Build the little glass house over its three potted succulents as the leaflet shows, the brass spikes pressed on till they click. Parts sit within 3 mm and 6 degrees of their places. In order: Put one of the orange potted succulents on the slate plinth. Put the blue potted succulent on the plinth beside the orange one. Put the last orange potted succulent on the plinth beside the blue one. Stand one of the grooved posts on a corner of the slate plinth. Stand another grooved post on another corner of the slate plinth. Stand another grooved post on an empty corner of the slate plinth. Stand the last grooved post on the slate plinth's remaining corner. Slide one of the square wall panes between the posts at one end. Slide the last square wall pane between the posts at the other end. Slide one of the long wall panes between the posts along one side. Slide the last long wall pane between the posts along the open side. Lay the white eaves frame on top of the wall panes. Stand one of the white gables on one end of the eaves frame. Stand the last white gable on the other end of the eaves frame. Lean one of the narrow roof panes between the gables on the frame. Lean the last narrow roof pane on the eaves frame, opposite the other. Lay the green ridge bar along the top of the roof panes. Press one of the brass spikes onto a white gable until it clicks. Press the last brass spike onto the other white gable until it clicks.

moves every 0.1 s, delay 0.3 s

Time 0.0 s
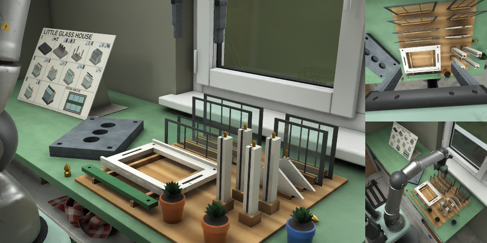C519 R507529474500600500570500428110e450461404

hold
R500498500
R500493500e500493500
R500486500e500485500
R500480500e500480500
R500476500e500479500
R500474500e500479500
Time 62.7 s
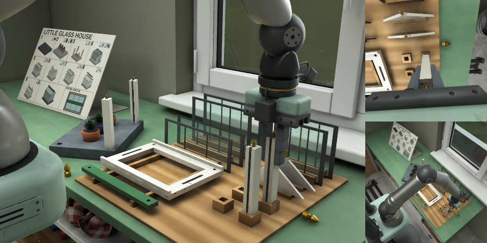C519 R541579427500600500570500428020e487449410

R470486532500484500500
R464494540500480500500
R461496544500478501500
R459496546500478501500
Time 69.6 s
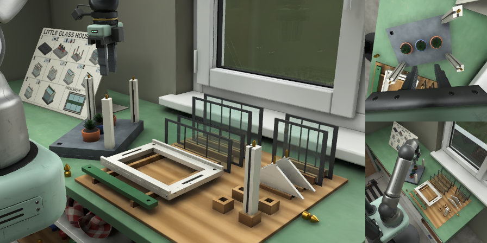C519 R449558525500600500532500595037e453453448

R537503451499506500500
R536502451500506500500
R536502452500506500500
R536502452499506500500
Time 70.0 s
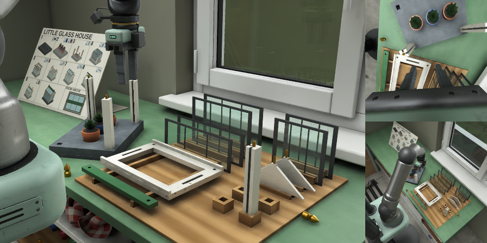C519 R465558503500600500541500591042e458443433

R536502452499506500500
R536501451499506500500
R537501450500506500500
R537501450500506500500
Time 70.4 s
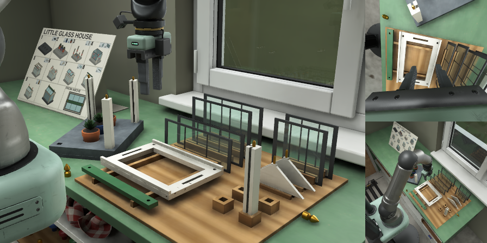C519 R481560482500600500549500587042e462438420

R536501451500506500504
R536502452499506500500
R535502452499506500500
R536502452500506500500
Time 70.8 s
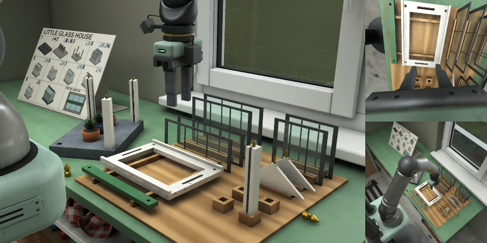C519 R500560457500600500558500581043e466434409

R535501453500506500500
R531501459500505500500
R525501467499504500503
R518502476499503499500
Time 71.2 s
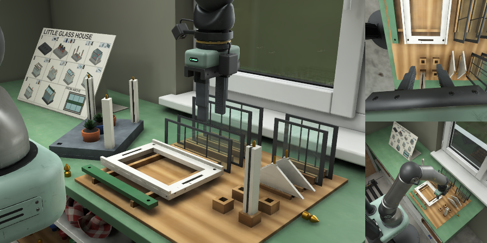C519 R515561436499600500565500576046e470434399

R513502484500502499495
R511501486500502500500
R510502486500502500500
R509504488
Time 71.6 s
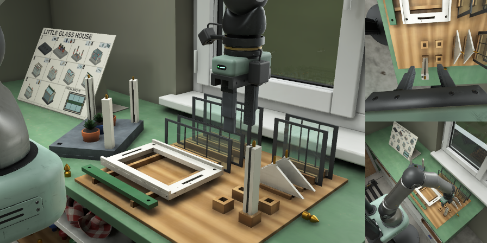C519 R525562423500600500569500572049e474435393

R508504490500501500500
R505503495
hold
hold
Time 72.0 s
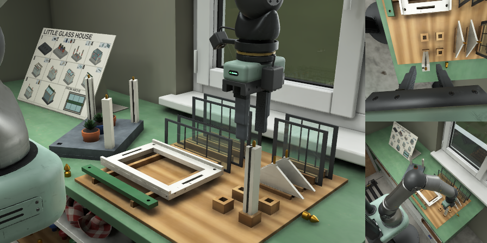C519 R529563418500600500571500571044e476436390

hold
R499511499
R499523499500501500500
R500530500
R499531500
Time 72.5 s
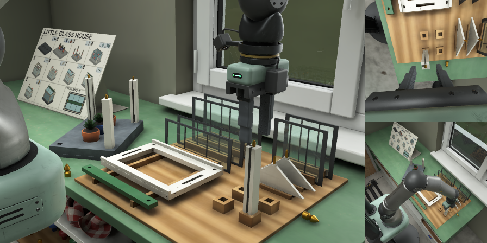C519 R531563416499600500571501570044e477437390

R499525500
R500516500
R500507500
R500502500
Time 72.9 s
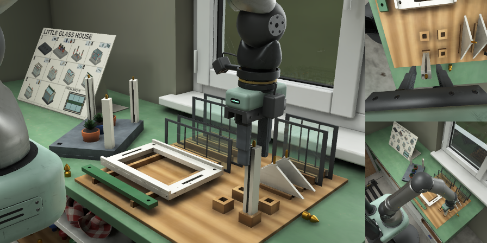C519 R530575416499600500572501569044e485443392

hold
R500500500500500500460
R500500500500500500460
R500500500500500500468
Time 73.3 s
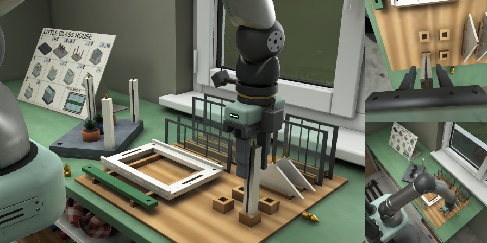C519 R530580416499600500572501570044e488445393

hold
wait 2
R500488500
R499476501
R494468505500504500500
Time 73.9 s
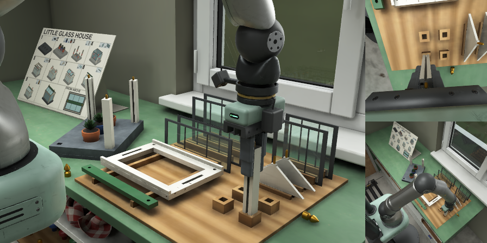C519 R530580416499600500572500570020e488445393

R487467510500509500500
R476476518500516500500
R466489525500522500500
R459498532499526501500
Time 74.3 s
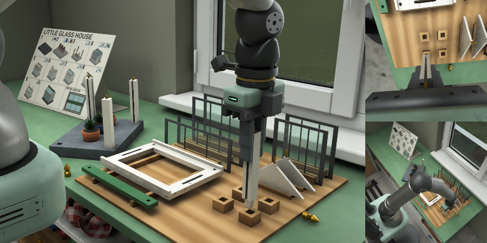C519 R529571417500600500574500568020e481440392

R454502535500529501500
R451502536500531500500
R451501536500532500500
R452502537500532500500
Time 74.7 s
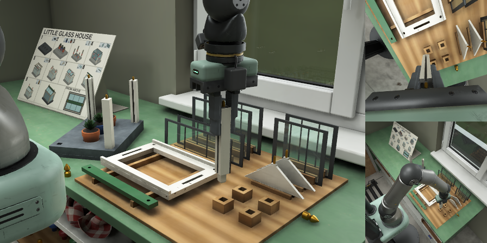C519 R515564428500600500591501541020e470434398

R453503537500531500500
R453502537500531500500
R452501537501532501500
R452501537501532501500
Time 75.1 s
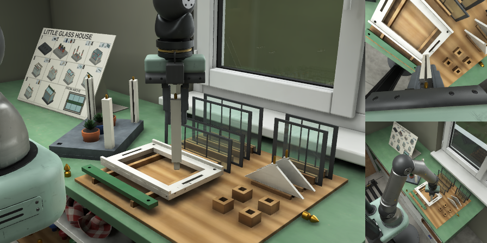C519 R493565444500600500600500494020e458431408

R452501537500531500500
R452501537500531500500
R452501537501532500500
R452502537501532500500
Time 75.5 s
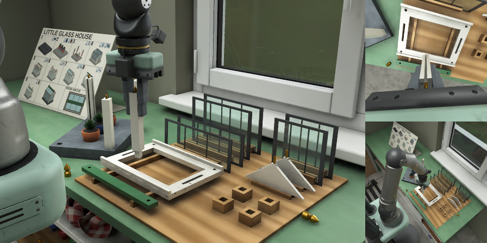C519 R475566458500600500589500454020e448432418

R452502538500531500500
R453502537500531501500
R454502536501531500500e466512519
R458501533501528500500e467512517
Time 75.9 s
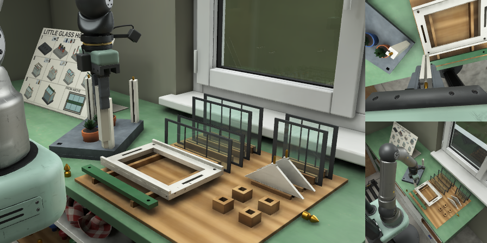C519 R451567477501600500552500415020e435434427

R463501528500524500500
R471503523500520500500
R476506519501516500500
R482510513501512500500
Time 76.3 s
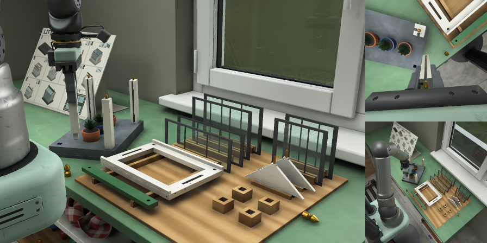C519 R431567492501600500509500400020e421439436

R488512509500508500500
R494508505500504501500
R498503501
hold
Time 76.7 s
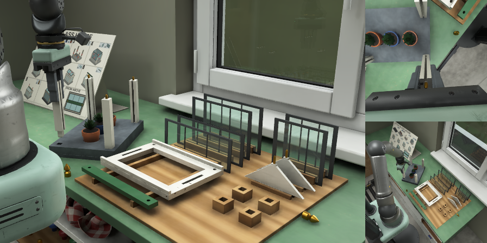C519 R420569500501600500485500401020e412444441

hold
hold
R500502500500500499500
R500504500
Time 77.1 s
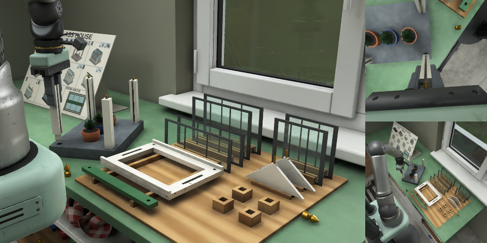C519 R418572502500600500480500402020e412445443

R500506500
R501506500
R501505500
R500505499
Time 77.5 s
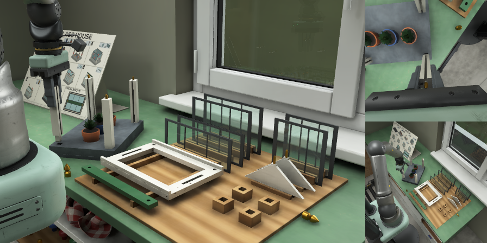C519 R418573502501600500480500402020e411446443

R499506499
R499506500
R500506500
R500505500
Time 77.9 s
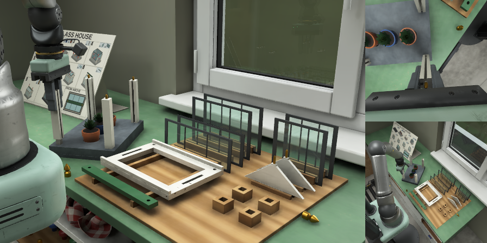C519 R418576502501600500480500402020e411447445

R500505500
R499505500
R500504501
hold
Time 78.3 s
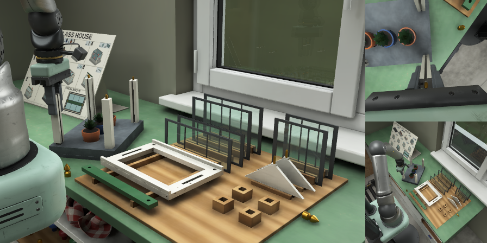C519 R418578502501600500480500402020e411449446

R500500500
hold
hold
hold
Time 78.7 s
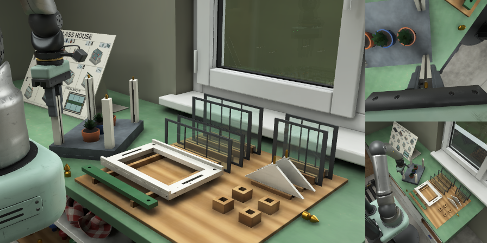C519 R418579502501600500480500402020e411449447

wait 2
R499500500500500500517
hold
R500500500
hold
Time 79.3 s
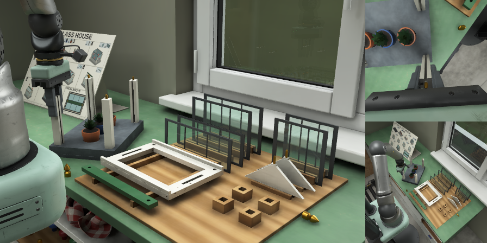C519 R418579502501600500480500402020e411449447

hold
hold
R500489500
R500477500
R500468500
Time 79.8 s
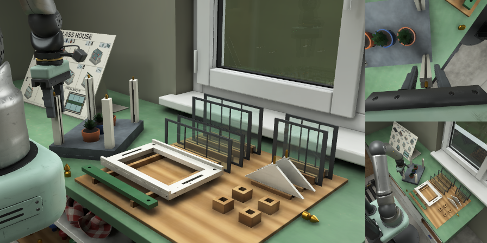C519 R418579502501600500480500402037e411449447

R502465500
R509464498500501500500
R518468495500502500503
R530481492500503500500
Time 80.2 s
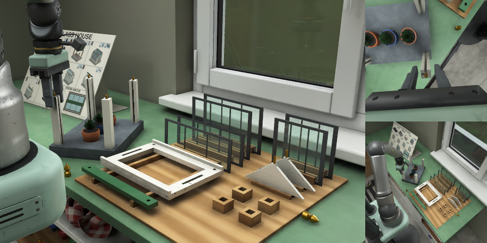C519 R418571502501600500480500402037e411445442

R540494489499505500495
R547502487499506500500
R553505486500506500496
R556506485500507500500
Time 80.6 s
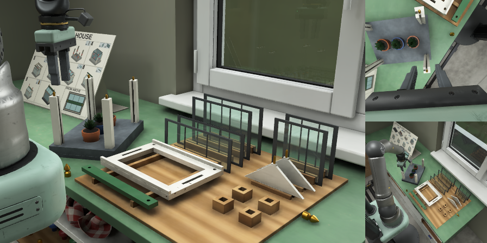C519 R426558500501600501477501403040e415438434

R555506484500507500500
R554505484500506500500
R556504485500506500500
R556505486500507500500
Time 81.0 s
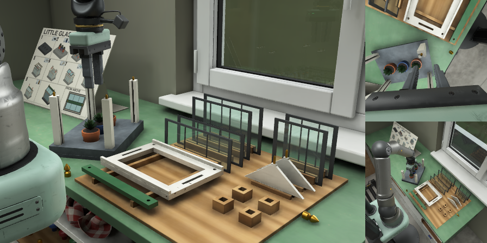C519 R446559495501600500469500405033e425437434

R556506485500507500503
R556505485500506499500
R556505486500506499494
R555505486500507500500
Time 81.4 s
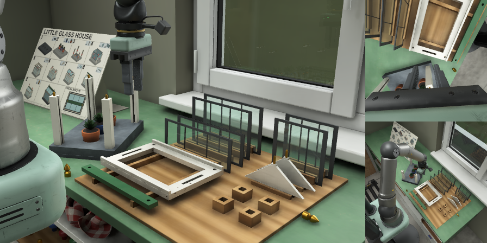C519 R473562487500600500458500409033e436439436

R556506485500507500495
R557506484500506500500
R557505485500506500500
R557505485500507500500
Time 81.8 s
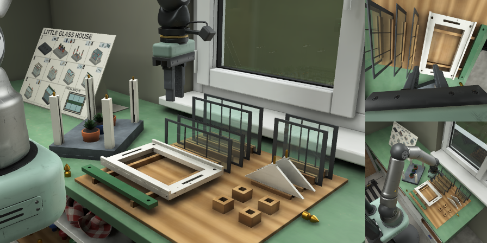C519 R495564482501600500451500413030e448443438

R557506484500507499500
R556506484501507499500
R554506485501506500503
R548505487500505500500
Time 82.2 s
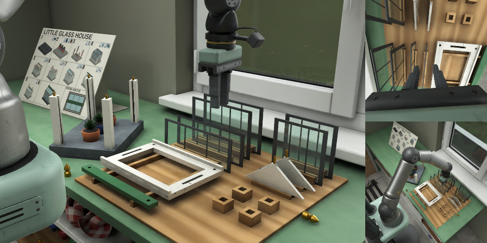C519 R521566475500600499442500418029e463450440

R540504489500505499495
R528502492500504499500
R518501495
R513501497500501500500
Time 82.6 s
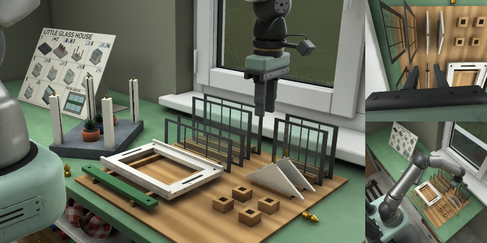C519 R547569468500600500434500425032e478460440

R512501497
R512502497500502500500
R512502497
R512502497501501499500
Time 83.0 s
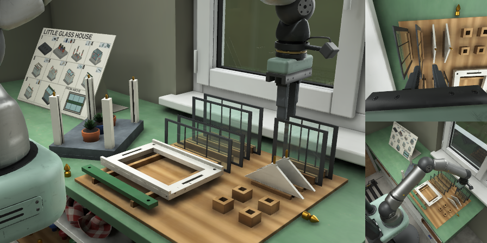C519 R557570465500600500431500428027e484465439

R510503497501501499500
R505502499500501500500
hold
hold
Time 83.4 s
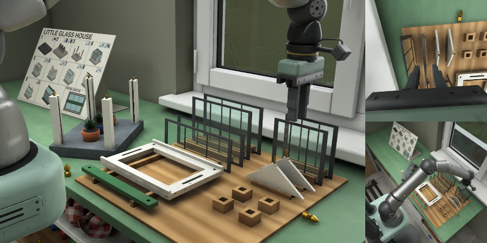C519 R563570464500600500429500429027e487468438

R500500499
R500502499
R500508499
R500516499
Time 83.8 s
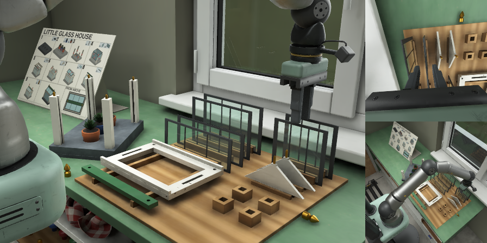C519 R564571463500600500429500430027e488469438

R501522500
R501524500
R500518500
R499511500
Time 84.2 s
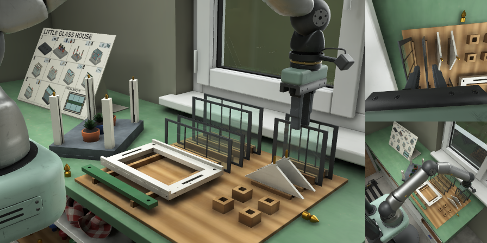C519 R564576463500600500429500430027e489471438

R500505500
R500502500
hold
R499500500500500500473
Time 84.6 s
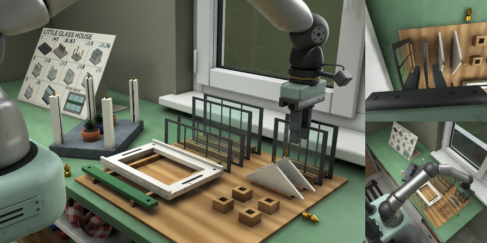C519 R564583463500600500429500430027e491475439

R500500500
hold
hold
hold
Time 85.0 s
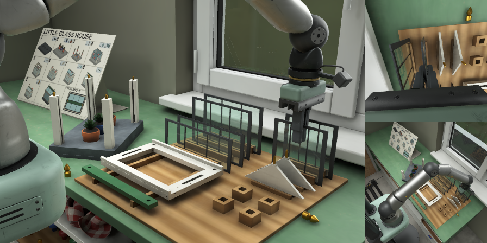C519 R564583463500600500429500430003e491475439

hold
R500489500
R498477501
R492467506500499500500
R485464511500498500500
R474469519500496500500
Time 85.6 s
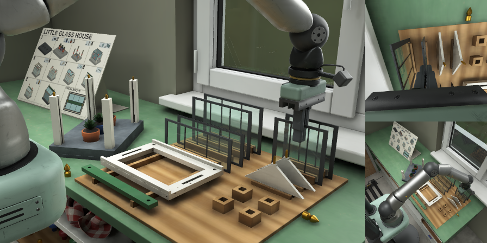C519 R564581463500600500429500430002e491474439

R465476526500495500500
R459481531499494500500
R457482532499493501500
R456483533500493501500
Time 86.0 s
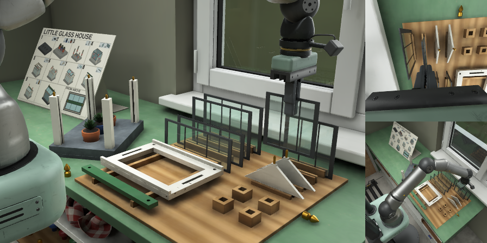C519 R557567468501600501431501428002e483464439

R455485534500494500500e468487509
R454487535500494500500
R454488535500493500500
R455488533500493500500
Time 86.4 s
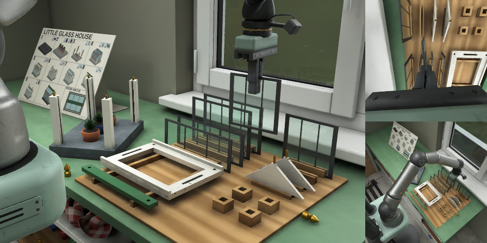C519 R538559482500600500438500421002e470456442

R454489533500494501500
R454488534500494501500
R455488534500493500500
R455488534500493500500
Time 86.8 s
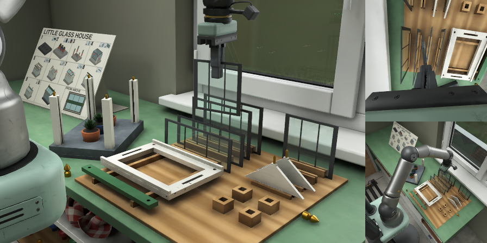C519 R520554495501600500446501416002e457452445

R455488534500493500500
R455488534500493500500
R455488534500494500500
R456489534500494501500
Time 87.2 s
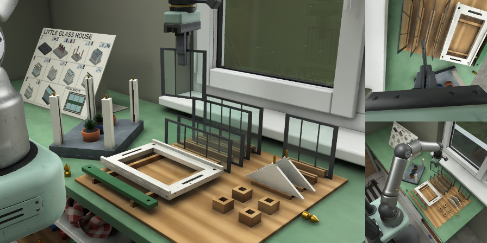C519 R500549510500600500454500411002e446451448

R456489534500493501500
R455489535501493500500
R455489534501494500500
R460490530500494500500
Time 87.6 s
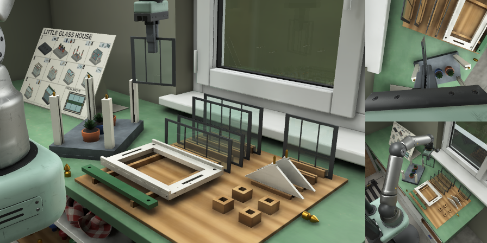C519 R480543525501600500463500407002e438453452

R466492525500495500500
R471496521500496500500
R476501518500496500500
R483509513
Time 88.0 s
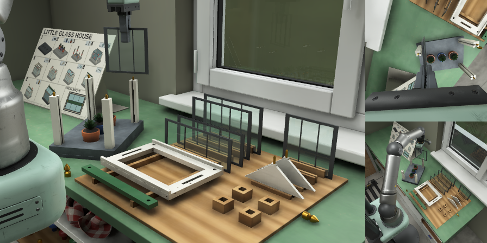C519 R458538541500600500474500403002e431458457

R489513508501499500500
R495509503
hold
R500500500
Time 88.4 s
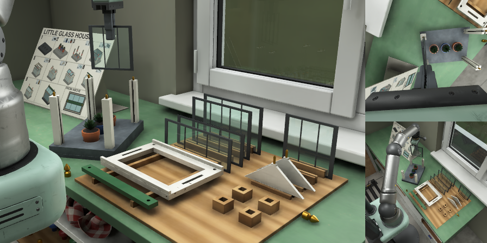C519 R447539549500600499479500402002e428465462

hold
R500501500
R501503500
R501505500
R501505500500499501500
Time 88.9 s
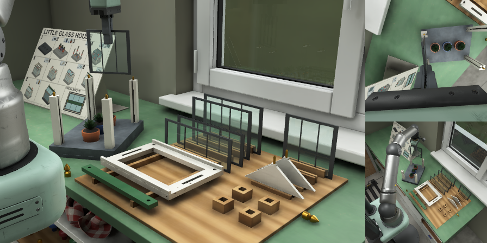C519 R446541550500600501480501402002e427465462

R500505499
R500505500
R500504500
R500504500
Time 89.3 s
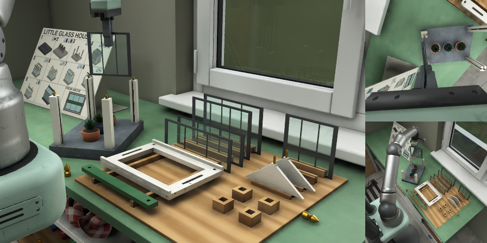C519 R446543550500600500480500402002e428466463

R500504500
R500504500
R500504500
R500504500
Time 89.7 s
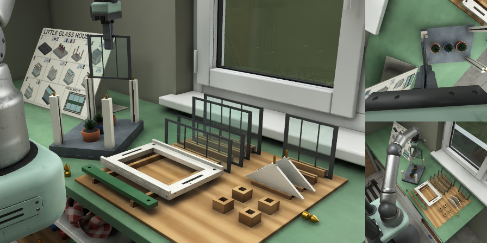C519 R446545550500600500481500402002e428466463

hold
hold
R500500499
hold
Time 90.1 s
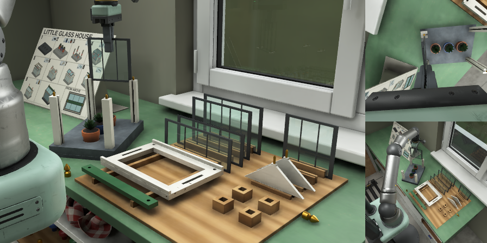C519 R446547550500600500481500402002e428467463

R500500500
R500508500
R500518500
R500526500
R500529500
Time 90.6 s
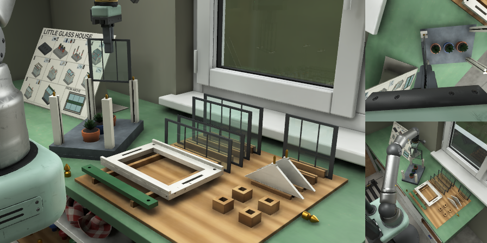C519 R446547550500600501481500402002e428467463

R500531500
R500531500
R500531500
R500530500
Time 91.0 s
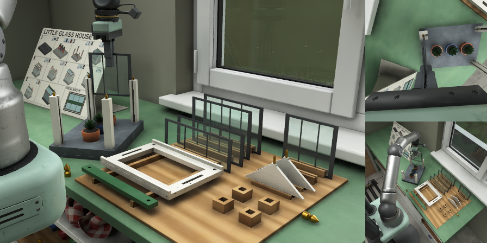C519 R446559550500600500481500402002e428470466

R500524500
R500517499
R500510499
R500507500
